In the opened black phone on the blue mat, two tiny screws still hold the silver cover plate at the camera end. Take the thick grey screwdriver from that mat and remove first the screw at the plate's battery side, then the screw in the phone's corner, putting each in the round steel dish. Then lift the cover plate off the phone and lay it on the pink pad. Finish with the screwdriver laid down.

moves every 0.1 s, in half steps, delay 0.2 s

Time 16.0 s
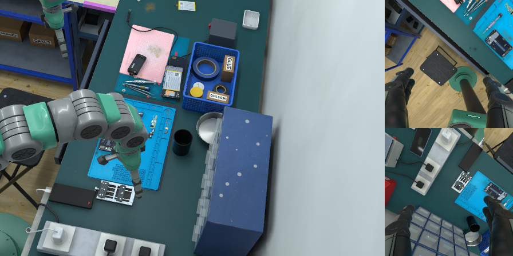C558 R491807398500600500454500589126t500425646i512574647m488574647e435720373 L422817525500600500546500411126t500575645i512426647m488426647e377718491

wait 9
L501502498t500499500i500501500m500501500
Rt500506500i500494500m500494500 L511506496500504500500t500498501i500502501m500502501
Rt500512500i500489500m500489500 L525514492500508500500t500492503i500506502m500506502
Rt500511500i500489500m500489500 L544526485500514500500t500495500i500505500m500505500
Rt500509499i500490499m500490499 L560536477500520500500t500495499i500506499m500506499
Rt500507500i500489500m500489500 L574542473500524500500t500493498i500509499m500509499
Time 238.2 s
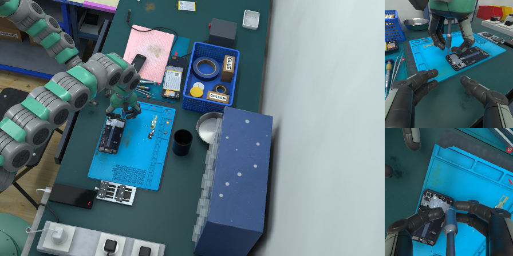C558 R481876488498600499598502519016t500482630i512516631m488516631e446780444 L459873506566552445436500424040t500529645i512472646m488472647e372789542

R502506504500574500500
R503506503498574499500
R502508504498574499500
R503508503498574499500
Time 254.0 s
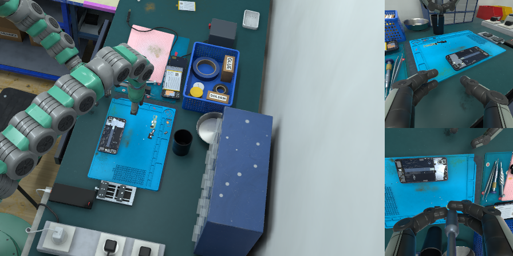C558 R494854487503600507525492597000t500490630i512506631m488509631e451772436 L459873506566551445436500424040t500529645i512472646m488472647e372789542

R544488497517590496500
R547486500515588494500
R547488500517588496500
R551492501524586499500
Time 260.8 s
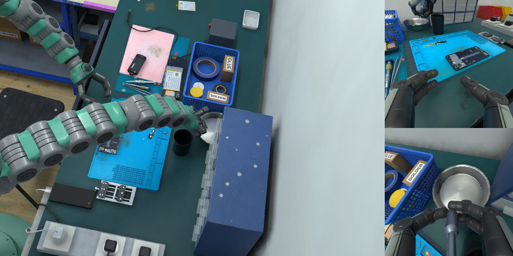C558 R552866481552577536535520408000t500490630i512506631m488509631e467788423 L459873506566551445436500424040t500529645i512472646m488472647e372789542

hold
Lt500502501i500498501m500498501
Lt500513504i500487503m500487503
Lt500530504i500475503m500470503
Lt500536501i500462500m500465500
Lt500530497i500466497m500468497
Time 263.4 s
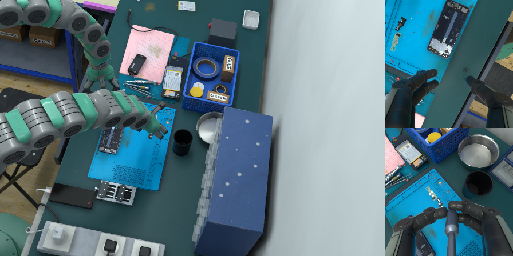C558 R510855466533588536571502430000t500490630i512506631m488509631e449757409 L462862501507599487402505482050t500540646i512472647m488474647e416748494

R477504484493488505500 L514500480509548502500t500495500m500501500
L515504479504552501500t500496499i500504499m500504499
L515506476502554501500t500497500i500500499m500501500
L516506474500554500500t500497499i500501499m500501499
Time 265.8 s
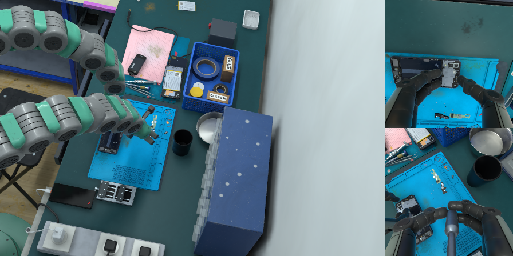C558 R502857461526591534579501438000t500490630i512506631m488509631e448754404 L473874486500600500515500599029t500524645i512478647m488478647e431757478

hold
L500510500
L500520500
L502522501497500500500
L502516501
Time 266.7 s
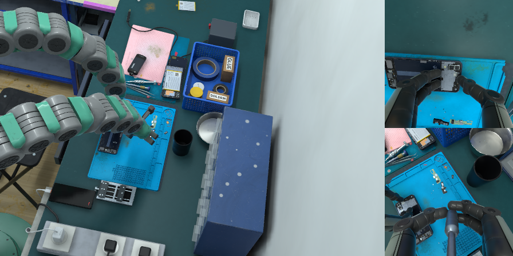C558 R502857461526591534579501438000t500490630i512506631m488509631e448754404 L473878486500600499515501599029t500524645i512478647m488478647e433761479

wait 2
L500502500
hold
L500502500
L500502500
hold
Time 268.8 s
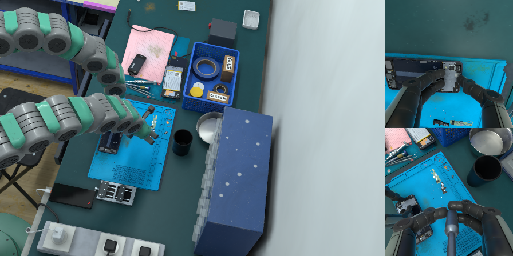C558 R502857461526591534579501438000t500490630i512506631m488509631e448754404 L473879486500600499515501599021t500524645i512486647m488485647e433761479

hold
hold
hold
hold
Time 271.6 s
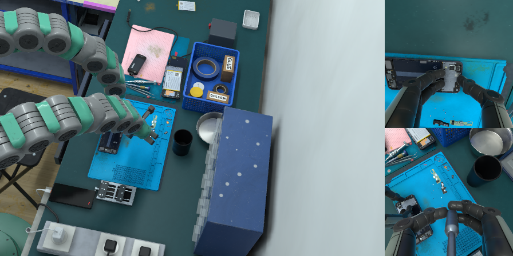C558 R502857461526591534579501438000t500490630i512506631m488509631e448754404 L473879486500600499515501599021t500524645i512486647m488485647e433761479

hold
hold
hold
hold
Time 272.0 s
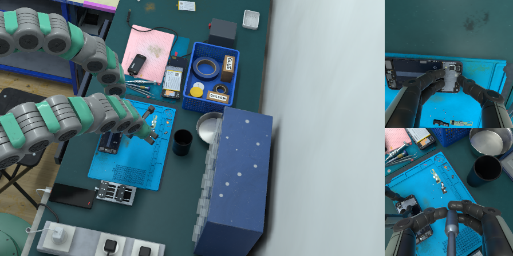C558 R502857461526591534579501438000t500490630i512506631m488509631e448754404 L473879486500600499515501599021t500524645i512486647m488485647e433761479

hold
hold
hold
hold
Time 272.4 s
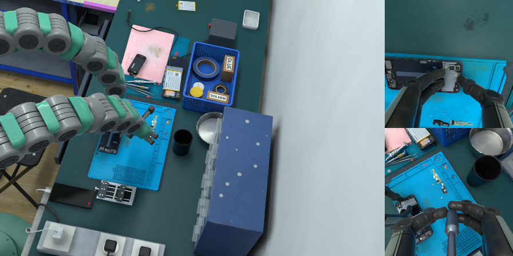C558 R502857461526591534579501438000t500490630i512506631m488509631e448754404 L473879486500600499515501599021t500524645i512486647m488485647e433761479

hold
hold
hold
hold
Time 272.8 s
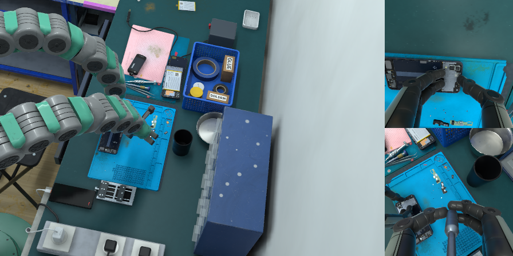C558 R502857461526591534579501438000t500490630i512506631m488509631e448754404 L473879486500600499515501599021t500524645i512486647m488485647e433761479

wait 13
L500500500
Li500504498m500504498
Lt500494499i500501499m500501499
Lt500495499i500497499m500497499
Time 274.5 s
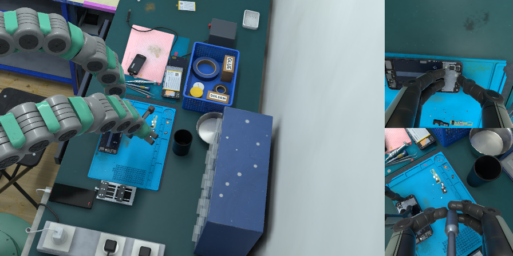C558 R502857461526591534579501438000t500490630i512506631m488509631e448754404 L473879486500600499515501599021t500524645i512486647m488485647e433761479

L500496500t500496500i500497500m500497500
L500494500t500496500i500497500m500497500
L500494500t500496500i500498500
L500496500t500499500i500499500m500499500
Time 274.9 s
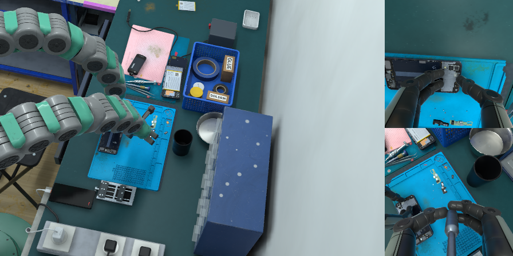C558 R502857461526591534579501438000t500490630i512506631m488509631e448754404 L473879486500600499515501599021t500521645i512483647m488483647e433761479

hold
Lt500501500
hold
hold
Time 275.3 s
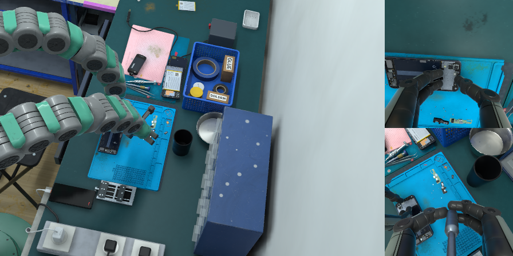C558 R502857461526591534579501438000t500490630i512506631m488509631e448754404 L473878486500600499515501599021t500519646i512482647m488482647e432760479

L503500500499502502500
L504500498497502500500
L504504498497500500500
hold
L500502500
hold
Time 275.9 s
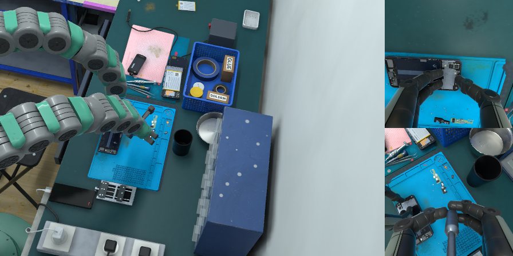C558 R502857461526591534579501438000t500490630i512506631m488509631e448754404 L474878485499600498516502599021t500519646i512482647m488482647e433761480

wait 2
L500502500
hold
L500502500
hold
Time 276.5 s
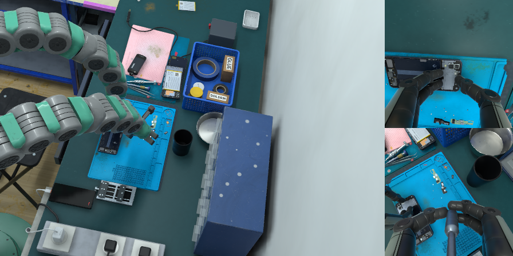C558 R502857461526591534579501438000t500490630i512506631m488509631e448754404 L474879485499600498516502599021t500519646i512482647m488482647e433761480

L500502500
hold
L500502500
hold
hold
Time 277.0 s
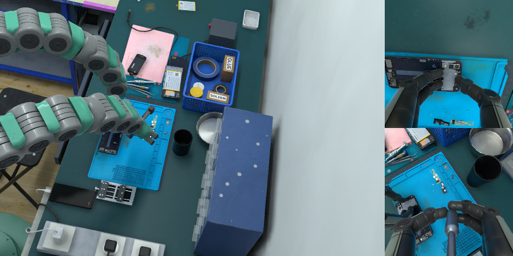C558 R502857461526591534579501438000t500490630i512506631m488509631e448754404 L474879485499600498516502599021t500519646i512482646m488482647e433762480

Lt500497500i500502500m500503500
L500502500t500495500i500505500m500505500
Lt500495500m500506500
Lt500495500i500505500m500506499
Lt500494500i500501500m500507499
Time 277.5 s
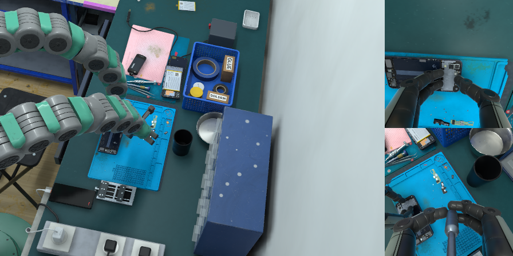C558 R502857461526591534579501438000t500490630i512506631m488509631e448754404 L474879485500600498516502599016t500517646i512484647m488483647e433761480

Lt500494500m500507499
Lt500498499i500503499m500502499
Lt500496498i500506498m500505498
Lt500494497i500507497m500507497
L500500500
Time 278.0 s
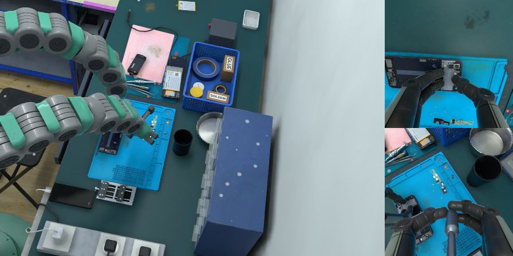C558 R502857461526591534579501438000t500490630i512506631m488509631e448754404 L474879485500600498516502599012t500514646i512484648m488484647e433761480

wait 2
L500496500
L500494500
L500490500
L500488500
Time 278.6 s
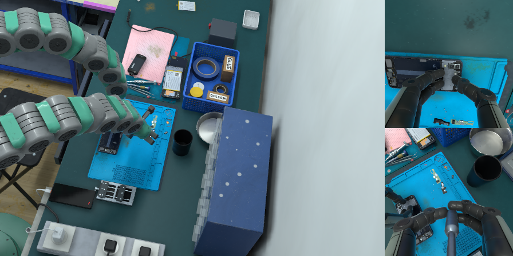C558 R502857461526591534579501438000t500490630i512506631m488509631e448754404 L474879485500600498516502599008t500511645i512486647m488487647e433761480

L500486500i500502500
L500490500t500499500i500502500
Lm500501500
hold
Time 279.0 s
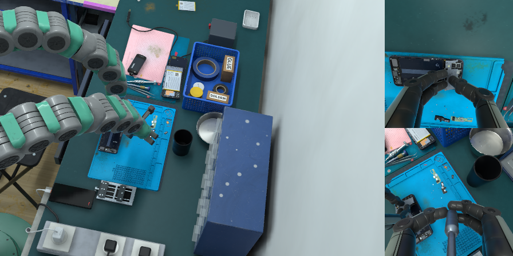C558 R502857461526591534579501438000t500490630i512506631m488509631e448754404 L474876485499600498516502599000t500508644i512490645m488491645e432760480

L500500500t500499500i500501500m500501500
Lm500501500
L498502499i500501500
L497506497t500499500i500501500m500502500
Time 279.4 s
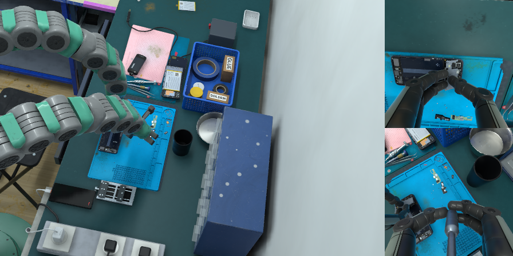C558 R502857461526591534579501438000t500490630i512506631m488509631e448754404 L474876485499600498516502599000t500507644i512492645m488491645e432759480

L497508497
L497508497i500502500
L497508497i500501500
L496506499t500502501i500499501m500499501
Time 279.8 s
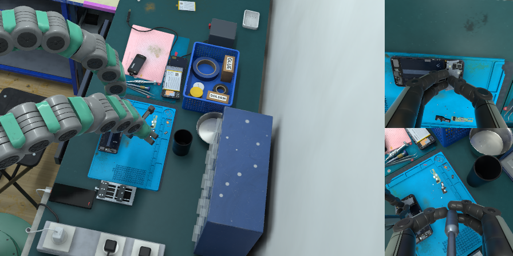C558 R502857461526591534579501438000t500490630i512506631m488509631e448754404 L473877485500600498516502599000t500506644i512492645m488493645e432760480

Lt500508502i500495501m500495501
L496502502t500509502i500494501m500494501
Lt500506501i500494501
Lt500501500i500499500m500498500
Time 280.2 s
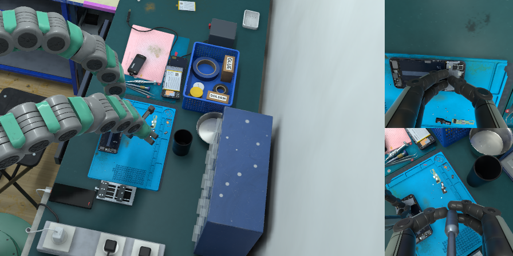C558 R502857461526591534579501438000t500490630i512506631m488509631e448754404 L473878485500600498516502599000t500508644i512492646m488491646e432760480

L502500501t500503500i500497500m500496500
L500500503t500501500i500499500m500499500
L500500503t500505500i500495500m500495500
L501500506
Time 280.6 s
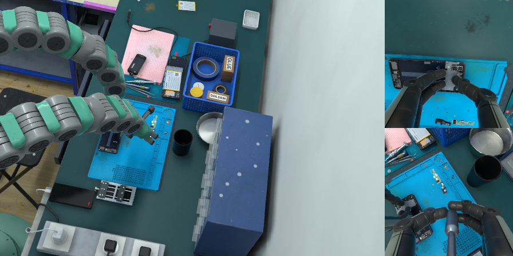C558 R502857461526591534579501438000t500490630i512506631m488509631e448754404 L473878485499600498516502599010t500514645i512487646m488486647e432760480

Lm500497500
L502500504
L500500503t500501500
hold
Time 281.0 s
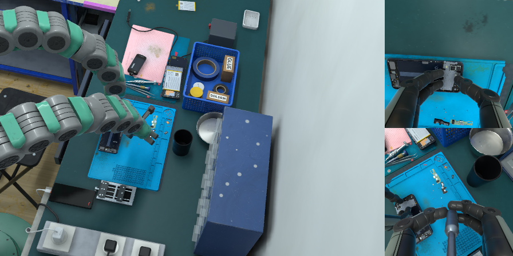C558 R502857461526591534579501438000t500490630i512506631m488509631e448754404 L473878486499600498516502599019t500519645i512482647m488482647e432761481

hold
L500500500500502500500i500499500
L503500500500510500500t500502500i500498500m500498500
L504500501500518500500
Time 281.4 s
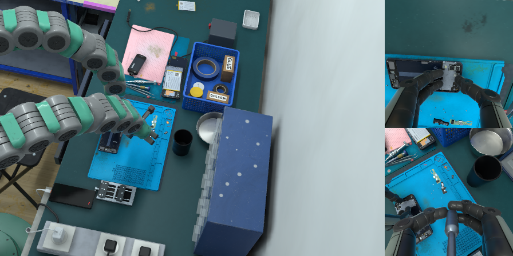C558 R502857461526591534579501438000t500490630i512506631m488509631e448754404 L473878486499600498516502599020t500519645i512482647m488482647e432761481

L504502501500514500500
L502502501
hold
L500500500
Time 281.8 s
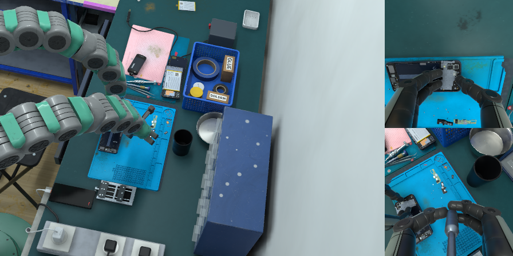C558 R502857461526591534579501438000t500490630i512506631m488509631e448754404 L473878486499600498524503597024t500521645i512480647m488480647e432761481

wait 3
L500502500
hold
L500502500
hold
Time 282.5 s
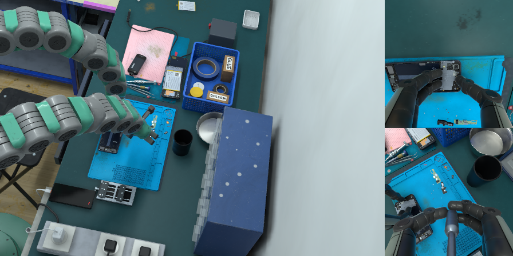C558 R502857461526591534579501438000t500490630i512506631m488509631e448754404 L473879486499600498525502597024t500521645i512480647m488480647e433761481

L500502500
L500504500
hold
L500502500
hold
L500500500
hold
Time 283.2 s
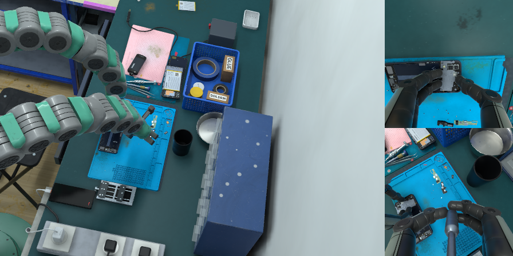C558 R502857461526591534579501438000t500490630i512506631m488509631e448754404 L473879486499600498525502597023t500520645i512480647m488480647e433762481

hold
Lt500501501
hold
L500502497
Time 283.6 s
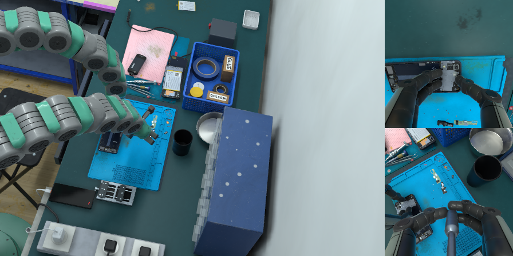C558 R502857461526591534579501438000t500490630i512506631m488509631e448754404 L473879486499600498525502597023t500520645i512480647m488480647e433762481

Lt500502500
Lt500502500
Lt500495500i500505500m500505500
hold
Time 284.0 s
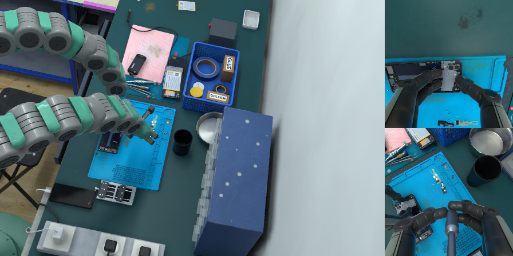C558 R502857461526591534579501438000t500490630i512506631m488509631e448754404 L473879486499600498525502597024t500521646i512480647m488480647e433762481

L500502500t500495500i500505500m500505500
Lt500500499i500499500m500505500
Lt500495498i500502499m500503499
Lt500492497i500504498m500504498
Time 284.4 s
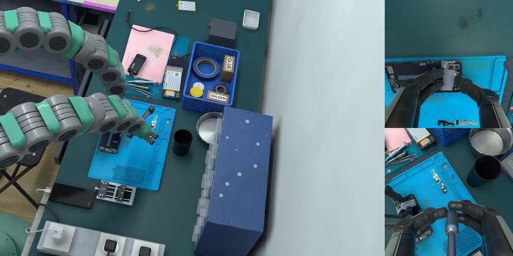C558 R502857461526591534579501438000t500490630i512506631m488509631e448754404 L473879486499600498525502597019t500519646i512483647m488483647e433762481

hold
Li500504499
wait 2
L500500500
L500498500
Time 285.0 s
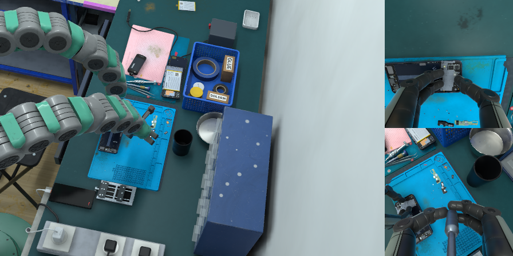C558 R502857461526591534579501438000t500490630i512506631m488509631e448754404 L473879486499600498525502597018t500518646i512483646m488483647e433762481

L500496500
L500494500
L500492500
L500488500
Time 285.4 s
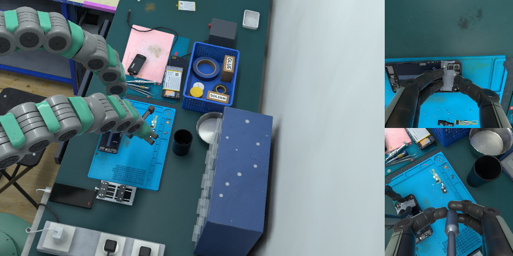C558 R502857461526591534579501438000t500490630i512506631m488509631e448754404 L473879486499600498525502597018t500518646i512483647m488483647e433761481

L500484500
L500484500
L500490500
hold
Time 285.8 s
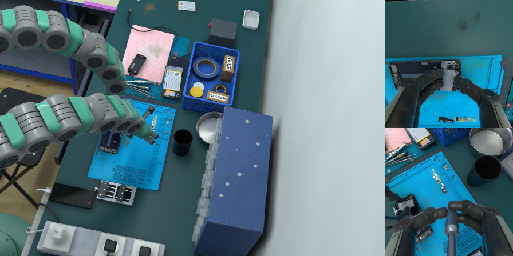C558 R502857461526591534579501438000t500490630i512506631m488509631e448754404 L473876486499600498525502597018t500518646i512483647m488483647e432760481

hold
L502484504
L502466507
L505448519
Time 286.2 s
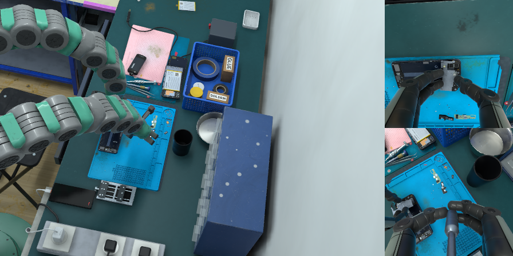C558 R502857461526591534579501438000t500490630i512506631m488509631e448754404 L473875486499600498525503597018t500518646i512483647m488483647e431758481

L506442534
L511458561501496498500
L515480585504494495500
L516496599507494495500
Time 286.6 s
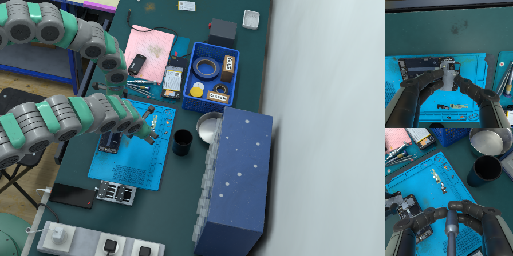C558 R502857461526591534579501438000t500490630i512506631m488509631e448754404 L475863492500600498525502597018t500518646i512483647m488483647e427752485

L520498605507496495500
L519500606505496494500
L519500606506494492500
L520500607506494492500
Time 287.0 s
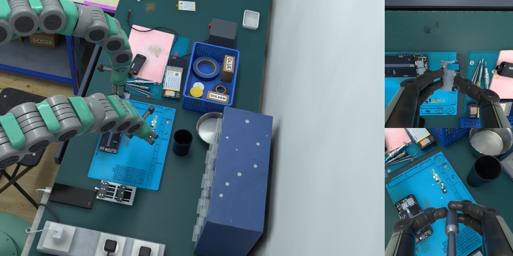C558 R502857461526590534579501438000t500490630i512506631m488509631e448754404 L478862510502600501521499598018t500518646i512483647m488483647e428755494

L520502605508494494500
L521500606508494494500
L520500605506494492500
L520500607506494492500
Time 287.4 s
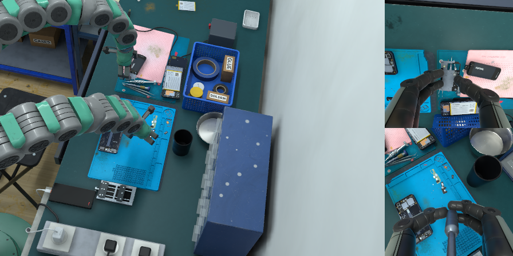C558 R502857461526590534579501438000t500490630i512506631m488509631e448754404 L482862536507600505516494599018t500518646i512483647m488483647e429762508

L520500607509494492500
L520502605508496494500
L521500606508496494500
L520504605508494494500
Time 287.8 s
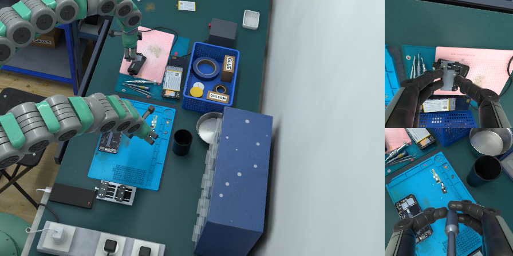C558 R502857461526590534579501438000t500490630i512506631m488509631e447754404 L486862559511599508512490599018t500518646i512483647m488483647e432772518

L519508599509494492500e509562555
L516524584e504558561
L515536570504498495500e500568562
R500500500 L513540553e499580551
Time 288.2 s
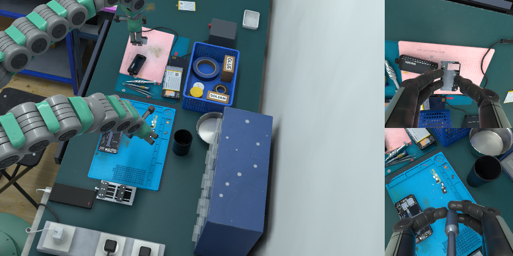C558 R502857461526590534579501438000t500490630i512506631m488509631e447754404 L490862578514598512508487599018t500518646i512483647m488483647e435784526

L509536539e501584537
R500500500 L506526524e497570529
L505512512e494534516
hold
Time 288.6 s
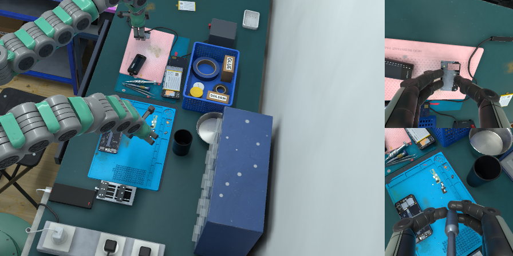C558 R502857461526591534579501438000t500490630i512506631m488509631e447754404 L492870590515598513507485599018t500518646i512483647m488483647e436806539

R500500500 L503498500
hold
L501500498
hold
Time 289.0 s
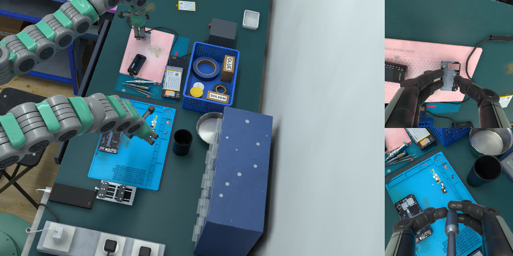C558 R502857461526591534579501438000t500490630i512506631m488509631e448754404 L493871592516598514507485599018t500518646i512483647m488483647e435806540

L500500500
L500502500
L502508494e493476505
L500516490e489456504
